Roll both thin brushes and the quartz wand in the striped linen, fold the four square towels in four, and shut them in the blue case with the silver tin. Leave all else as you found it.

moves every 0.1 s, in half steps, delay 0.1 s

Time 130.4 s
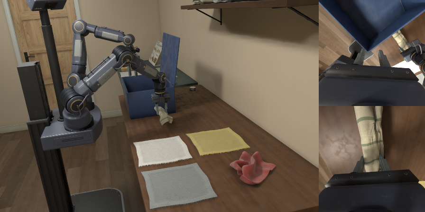C520 R493659663500600500598500521042e448556615 L450604704500600500584500445040e375522712

hold
hold
hold
hold
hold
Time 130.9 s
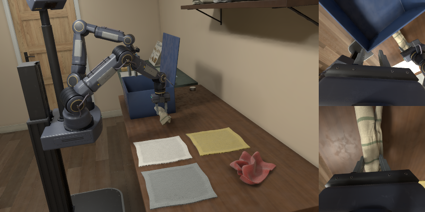C520 R493659663500600500598500521042e449556615 L450604704500600500584500445040e375522712

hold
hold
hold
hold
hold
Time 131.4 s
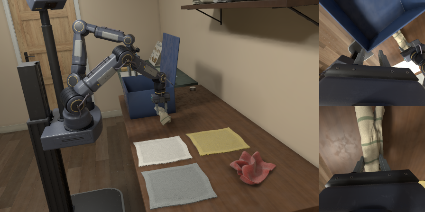C520 R493659663500600500598500521041e449556615 L450604704500600500584500445040e375522712

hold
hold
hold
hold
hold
